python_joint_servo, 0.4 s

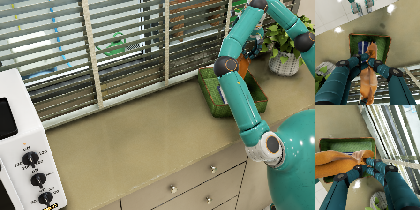R joints 152 39 -75 35 -78 104 -124, 635 -81 331, 30 18 -94, 90 -39 21, 0, tips 0 -8 146, 12 4 147, -12 3 146. L joints 160 42 -77 66 125 -111 -43, 445 -1 333, 7 -8 -99, 37 93 -5, 0, tips 0 11 146, 12 -5 147, -12 -5 147. Torso joints 362. Base. Camera -446 983 1055, 68 -39 -62, -50 -86 -1
right.servo_j([2.649, 0.681, -1.307, 0.614, -1.356, 1.815, -2.157])
right.gripper.move(0.000)
right.move_thumb(0.000, -0.008, 0.146)
right.move_index(0.012, 0.004, 0.147)
right.move_middle(-0.012, 0.003, 0.146)
left.servo_j([2.801, 0.734, -1.342, 1.154, 2.185, -1.944, -0.746])
left.gripper.move(0.000)
left.move_thumb(0.000, 0.011, 0.146)
left.move_index(0.012, -0.005, 0.147)
left.move_middle(-0.012, -0.005, 0.147)
torso.move(0.362)
base.move(0.000, 0.000, 0.000)

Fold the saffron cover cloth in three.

right.servo_j([2.635, 0.671, -1.309, 0.605, -1.360, 1.800, -2.163])
right.gripper.move(0.001)
right.move_thumb(0.000, 0.003, 0.141)
right.move_index(0.012, -0.004, 0.143)
right.move_middle(-0.012, -0.005, 0.143)
left.servo_j([2.783, 0.733, -1.346, 1.155, 2.176, -1.944, -0.756])
left.move_thumb(0.000, -0.001, 0.141)
left.move_index(0.012, 0.004, 0.143)
left.move_middle(-0.012, 0.005, 0.143)
